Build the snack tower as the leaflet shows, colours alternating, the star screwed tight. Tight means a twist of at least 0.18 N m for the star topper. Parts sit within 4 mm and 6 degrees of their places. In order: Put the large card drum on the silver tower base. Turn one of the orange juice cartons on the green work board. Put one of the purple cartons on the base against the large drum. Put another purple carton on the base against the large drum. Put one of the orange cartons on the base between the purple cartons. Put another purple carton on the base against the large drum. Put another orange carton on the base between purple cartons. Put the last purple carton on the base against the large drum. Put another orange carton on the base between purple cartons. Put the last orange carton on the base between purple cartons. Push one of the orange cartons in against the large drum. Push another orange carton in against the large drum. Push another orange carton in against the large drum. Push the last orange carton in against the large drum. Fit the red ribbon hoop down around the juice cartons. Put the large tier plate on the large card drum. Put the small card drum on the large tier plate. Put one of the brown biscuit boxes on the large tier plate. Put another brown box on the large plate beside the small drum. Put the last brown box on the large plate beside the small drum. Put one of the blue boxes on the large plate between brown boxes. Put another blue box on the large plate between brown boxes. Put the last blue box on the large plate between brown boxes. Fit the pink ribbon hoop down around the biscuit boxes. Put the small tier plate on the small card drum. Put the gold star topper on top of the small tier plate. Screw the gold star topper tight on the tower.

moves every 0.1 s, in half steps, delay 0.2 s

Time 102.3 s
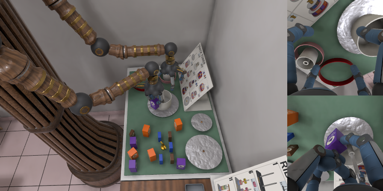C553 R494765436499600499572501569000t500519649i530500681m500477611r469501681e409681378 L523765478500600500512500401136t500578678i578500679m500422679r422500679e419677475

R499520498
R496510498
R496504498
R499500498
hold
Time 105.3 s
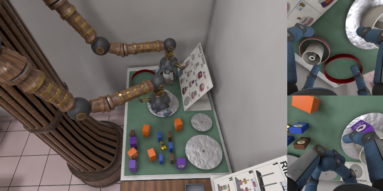C553 R504765408500600500560500580000t500519649i537500679m500476611r463500679e407682369 L522765488500600500512500401136t500578678i578500679m500422679r422500679e419677478

R535496382499474498500t500509489
R533496383499474498500
R533496383499474498500t500509488
R533496386499476498500t500509488
R534496387499476498500e542480457
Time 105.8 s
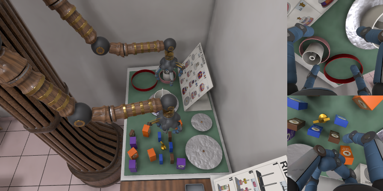C553 R514764376500600500537500593000t500519649i537500679m500477611r463500679e411681360 L522764488500600500512500401136t500578678i578500679m500422679r422500679e419677478

R537496390499478498500
R535498395498480501500t500509489
R527504412500484500500t500509490
R520510432499488498500
R510516460499492498500t500509489
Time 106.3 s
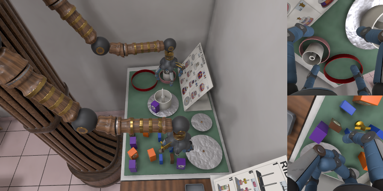C553 R524765345499600501516500599000t500519650i537500679m500476610r463500679e422674349 L522764488500600500512500401136t500578678i578500679m500422679r422500679e419677478

R504514483499496498500
R497508497t500509488
hold
R497498503
hold
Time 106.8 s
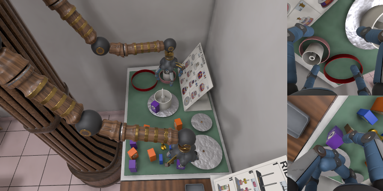C553 R527768337500600500511500599000t500520649i537500679m500477611r463500679e425672347 L522764488500600500512500401136t500578678i578500679m500422679r422500679e419678478

Rt500509489
Rt500509490
hold
R498496504t500509489
hold
Rt500509488
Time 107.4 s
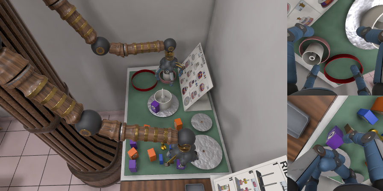C553 R527768338500600500511500599000t500519650i537500679m500477611r463500679e425672347 L522764488500600500512500401136t500578678i578500679m500422679r422500679e419677478

hold
hold
R497508500
R497520500500498500500
R498530501t500509490
R497534503
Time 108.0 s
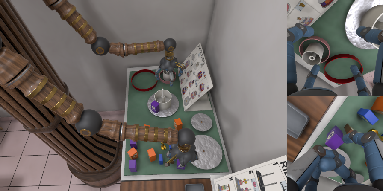C553 R527771338500600500510500599000t500519650i537500679m500476610r463500679e426672347 L522764488500600500512500401136t500578678i578500679m500422679r422500679e419677478

R497528503499500498500t500509489
R498516501
R497508500t500509488
R498504501
hold
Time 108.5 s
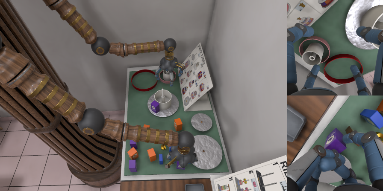C553 R527778338500600500510500599000t500520649i537500679m500477611r463500679e429670348 L522764488500600500512500401136t500578678i578500679m500422679r422500679e419677478

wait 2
Rt500508490i493500501r508500501
hold
Ri492500500r509500499
Ri494500499
Rt500509489i490499498r509499498
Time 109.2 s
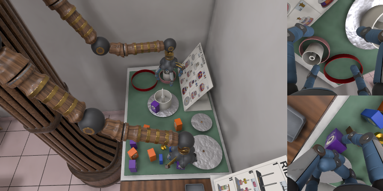C553 R527778338500600500510500599000t500519650i533500680m500476611r468500680e429670348 L522764488500600500512500401136t500578678i578500679m500422679r422500679e419677478

Rt500509488i489499497r512499496
Ri488499496r514499495
Rt500509489i485499494r516499493
Ri484499493r516500493
Rt500509490
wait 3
R496492501
R496484501
R495466504
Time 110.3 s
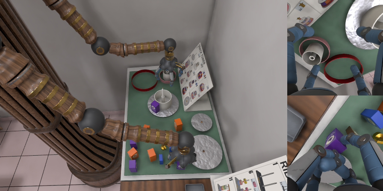C553 R527778338500600500510500599000t500520649i531499681m500477611r470500681e429670348 L522765488500600500512500401136t500578678i578500679m500422679r422500679e419677478

R498444513500498500500
R496426541500490500500
R495420571500480500500
R494432596498474501500
R496448610500472503500
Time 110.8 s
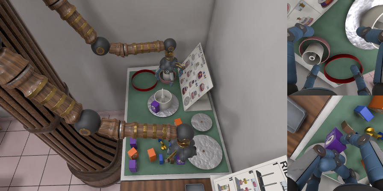C553 R526762346501600500503500600000t500519651i531499681m500476610r470500681e422675350 L522764488500600500512500401136t500578678i578500679m500422679r422500679e419677478

R497462617501470502500
R497472617501468502500
R495480619501466502500
R494482620501466502500
R492484619500466500500
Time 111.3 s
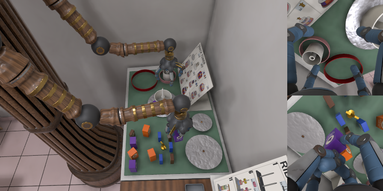C553 R526753378500600499473501596000t500520650i531499681m500477611r470500681e422675358 L522765488500600500512500401136t500578678i578500679m500422679r422500679e419677478

R494486620502466499500
R495490622503466500500
R494492620501468502500
R494494614500470500500
R493494607502474499500
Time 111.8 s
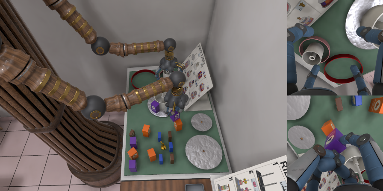C553 R524750412500600499444501583000t500519651i531499681m500476610r470500681e429671368 L522765488500600500512500401136t500578678i578500679m500422679r422500679e419677478

R494494590503480500500
R497496572503484500500
R497496548502490499500
R497496527502494499500
R496496511
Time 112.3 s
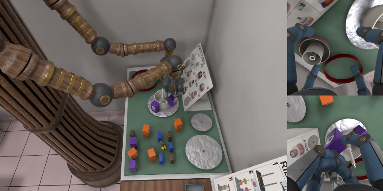C553 R523750435500600499430501571000t500520650i531499681m500477610r470500681e436666378 L522765489500600500512500401136t500578678i578500679m500422679r422500679e419678478

hold
hold
hold
hold
R497498497
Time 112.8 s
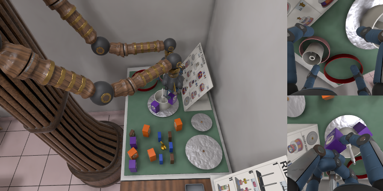C553 R523750436500600499429500570000t500520649i531499681m500477611r470500681e436665379 L522765488500600500512500401136t500578678i578500679m500422679r422500679e419678478

R498498494
hold
hold
hold
R494512500
R494530500500502500500
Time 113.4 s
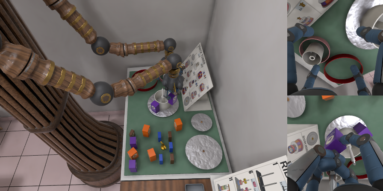C553 R523750436500600500429500570000t500519650i531499681m500476610r470500681e436666379 L522765488500600500512500401136t500578678i578500679m500422679r422500679e419677478

R494552500
R497570500502504499500
R496574501
R494564500
R494546500
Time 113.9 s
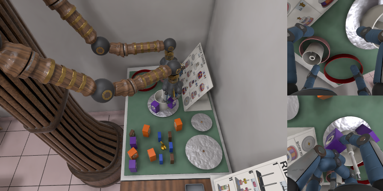C553 R523766436500600500431500572000t500520649i531499681m500477611r470500681e438663383 L522765488500600500512500401136t500578678i578500679m500422679r422500679e419678478

R496530501
R494516500
R496506498
R497500497
hold
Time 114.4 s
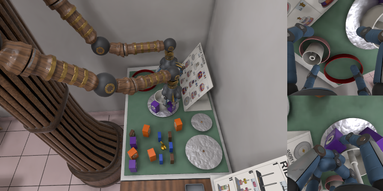C553 R522774437500600500431500572000t500519651i531499681m500476610r470500680e440661387 L522765488500600500512500401136t500578678i578500679m500422679r422500679e419678478

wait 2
Rt500509488i507500500r493500500
Ri508500500r492500500
Rt500508489i507500499r493500499
Ri506500500r494500500
Rt500508490i501501499r499500499
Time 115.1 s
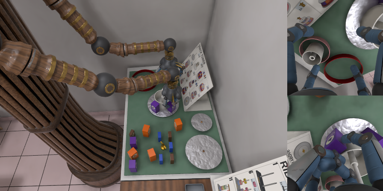C553 R522775437500600500431500572000t500520649i537499680m500476610r464500680e440661387 L522765488500600500512500401136t500578678i578500679m500422679r422500679e419677478

Rt500509490i499501499
Rt500509490
hold
Rt500509488
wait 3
Rt500508490
R495496497
Rt500509490
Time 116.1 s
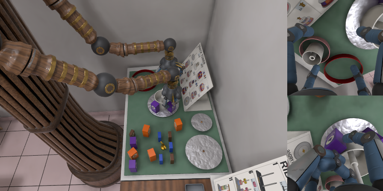C553 R522775437500600500431500572000t500519649i538500679m500476610r462500679e440661387 L522765488500600500512500401136t500578678i578500679m500422679r422500679e419677478

Rt500509490
hold
Rt500509488
hold
R496492498
R497482497
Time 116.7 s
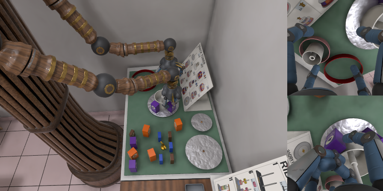C553 R522774437500600500431500572000t500520649i538500679m500477610r462500679e440661387 L522765488500600500512500401136t500578678i578500679m500422679r422500679e419677478

R495464494t500508490
R488450486
R470454463
R453468437t500509490
R437480422498502501500
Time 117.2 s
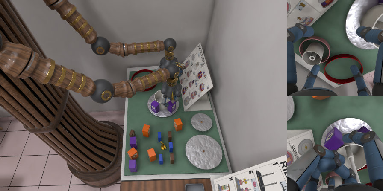C553 R520765433501600500431501572000t500519650i538500679m500476610r462500679e433668378 L522765489500600500512500401136t500578678i578500679m500422679r422500679e419677478

R427490410t500509489
R420498405498502501500
R420502403500504503500
R421504404
R418508404498502501500
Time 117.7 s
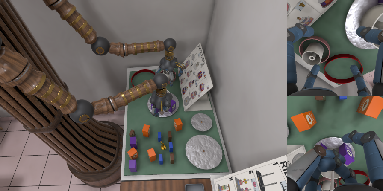C553 R501762409501600501432500574000t500520649i538500679m500477610r462500679e405683366 L522764488500600500512500401136t500578678i578500679m500422679r422500679e419677478

R417508402497502500500t500508490
R420506400497504500500
R423508400
R424512401497502503500
R424514404497502503500t500509488
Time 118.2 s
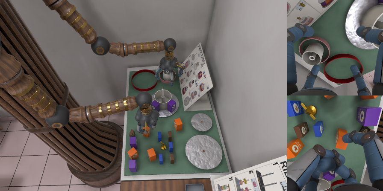C553 R480763382501600501434500575000t500519649i538500679m500476610r462500679e375688368 L522764488500600500512500401136t500578678i578500679m500422679r422500679e419677478

R425514409
R432512416498502501500
R444512430
R457510448t500508490
R472506466497502500500
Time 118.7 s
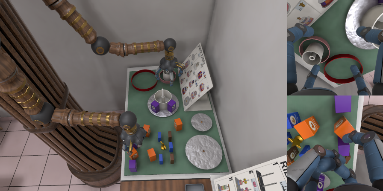C553 R461767358501600501436499576000t500520649i538500679m500476610r462500679e358688373 L522764488500600500512500401136t500578678i578500679m500422679r422500679e420677478

R484504482t500508491
R493502492t500509490
R496500498498500501500
Rt500509488
hold
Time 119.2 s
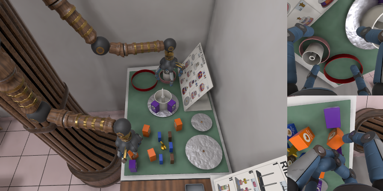C553 R457768353500600500436500577000t500520649i538500679m500477610r462500679e355687374 L522764488500600500512500401136t500578678i578500679m500422679r422500679e420677478

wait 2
R501500502t500508490
hold
Rt500508490
R498500501
Rt500509490
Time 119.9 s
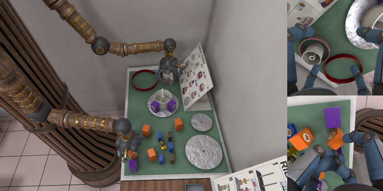C553 R458768354500600500436500577000t500519650i538500679m500476609r462500679e355687374 L522765488500600500512500401136t500578678i578500679m500422679r422500679e419677478

Rt500509489
R497508500t500509488
R498518501500498500500t500509488
R498528501t500508489
R498532501t500508490
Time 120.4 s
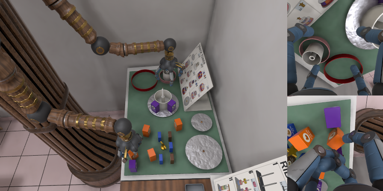C553 R458770354500600500436500577000t500520648i538500679m500476610r462500679e356687374 L522764488500600500512500401136t500578678i578500679m500422679r422500679e419677478

R498526501t500508491
R497518500
R497510500
R496506501
Rt500509488
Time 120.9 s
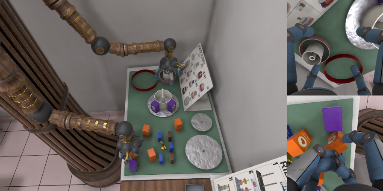C553 R458777354500600500436500576000t500519650i538500679m500476610r462500679e357688373 L522764488500600500512500401136t500578678i578500679m500422679r422500679e419677478

hold
hold
Ri492500500r508500500
Rt500508490
Ri492500500r509500500
Rt500508491i493500500
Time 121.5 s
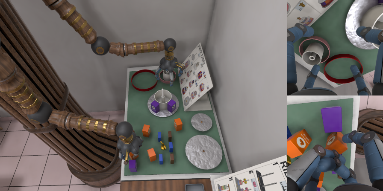C553 R458777354500600500435500576000t500520649i534500679m500476610r466500679e357688373 L522765488500600500512500401136t500578678i578500679m500422679r422500679e419677478

Rt500509490i490500498r509500498
Ri489500498r512500497
Rt500509488i487500496r514500495
Ri485501493r516500493
hold
Ri484501493
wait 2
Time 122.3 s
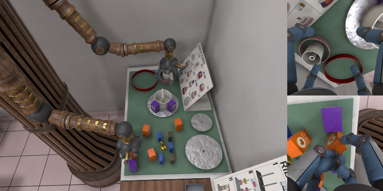C553 R458777354500600500435500576000t500520649i531500681m500476609r470500681e357688373 L522764488500600500512500401136t500578678i578500679m500422679r422500679e420677478

R497496500
R499486498
R499466498
R498442501e499500508
R504412507500504500500
R510392515500510500500
R526398539501516502500
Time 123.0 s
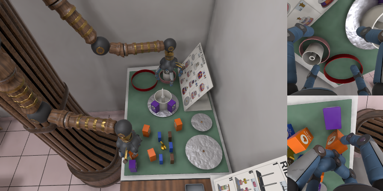C553 R458768354500600500436500577000t500520648i531501681m500476610r470500681e355687375 L522764488500600500512500401136t500578678i578500679m500422679r422500679e419677478

R544418562501522502500
R560448583501524502500
R569474594501526502500
R570490598501526502500
R570494601500526500500
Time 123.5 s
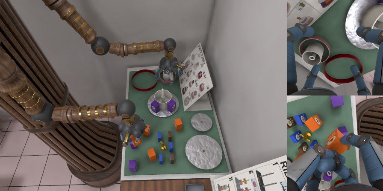C553 R469747370501600500451501587000t500519650i531501681m500476609r470500681e367689370 L522764488500600500512500401136t500578678i578500679m500422679r422500679e420677478

R568496602502528499500
R570494604502528499500
R568494605502526499500
R570496604503526497500
R567500598504526499500
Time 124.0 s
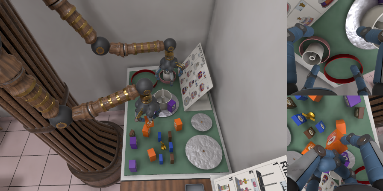C553 R489745398500600498476502597000t500520648i531501681m500476610r470500681e394686365 L522764488500600500512500401136t500578678i578500679m500422679r422500679e419678478

R563500591504522499500
R554504577503518497500
R543508561503514497500
R526512536503508497500
R512514516504504499500
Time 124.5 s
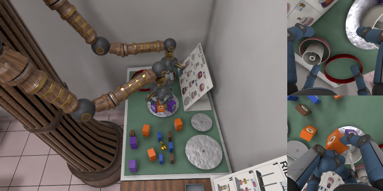C553 R506747422499600498496502600000t500520649i531501681m500476609r470500681e418678370 L522765488500600500512500401136t500578678i578500679m500422679r422500679e419678478

hold
R499500498
hold
hold
R500512497
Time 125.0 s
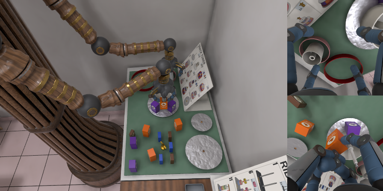C553 R508749426500600500499500600000t500520649i531501681m500476609r470500681e420677371 L522764488500600500512500401136t500578678i578500679m500422679r422500679e419678478

R500530497
R500554500498498501500
R498574501498496501500
R497576500
R496566498
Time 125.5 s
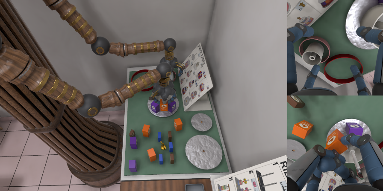C553 R509759426499600499498501600000t500520648i531501681m500476610r470500681e422676372 L522764488500600500512500401136t500578678i578500679m500422679r422500679e419678478

R496546498
R497528497
R499514496
R497506497
hold
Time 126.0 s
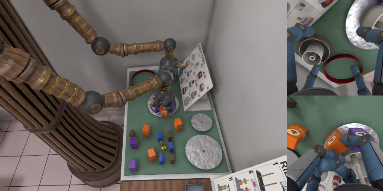C553 R509774426499600499497501600000t500520649i531501681m500476609r470500681e423675374 L522765488500600500512500401136t500578678i578500679m500422679r422500679e419678478

hold
Rt500509490i503500500r494500500
Rt500508489i506500500r492500500
Ri507500500r493500499
R499500498i506500501r494500500
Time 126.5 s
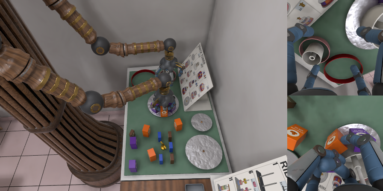C553 R509774426499600499498501600000t500520649i533500681m500476610r467499680e423675374 L522765488500600500512500401136t500578678i578500679m500422679r422500679e419678478

Ri502500500r498500500
Rt500508491i499500499r500501500
Ri499500498r501501499
Rt500508491
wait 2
Rt500509489
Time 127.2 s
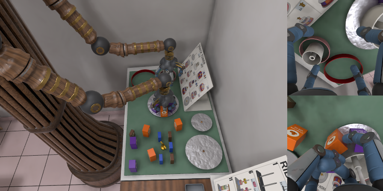C553 R509774426499600499498501600000t500520649i537500679m500476609r463500679e423675374 L522765488500600500512500401136t500578678i578500679m500422679r422500679e419678478

Rt500509489
hold
hold
R496498498t500508490
Rt500508490
R497498497t500508490
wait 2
Rt500509489
R497494500t500509489 L498498507
R497490500 L497498518
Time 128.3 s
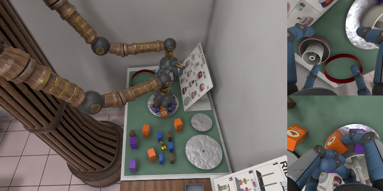C553 R509774425499600499498501600000t500520649i537500679m500476610r463500679e423675374 L522765488500600500512500401136t500578678i578500679m500422679r422500679e419678478

R496476498t500508489 L499496541
R496456498t500508490 L500496567
R485450476500510500500 L499496584
R464460438498526501500t500508490 L498498589
R448474407498540501500 L498500579
